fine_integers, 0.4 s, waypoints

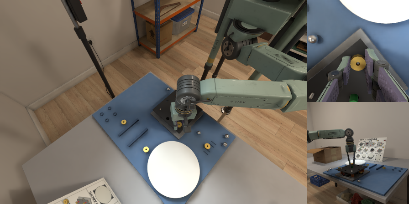R 660 27 84, 0 1 -100, 76 -65 -1, 22. Base. Camera 894 138 666, -34 -40 -85, -71 70 -4
66045,2742,8396,-28467,-13133,10,2245,0,0,0

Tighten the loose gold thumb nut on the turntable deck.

66057,2700,8490,-31384,1084,-57,967,4,0,0
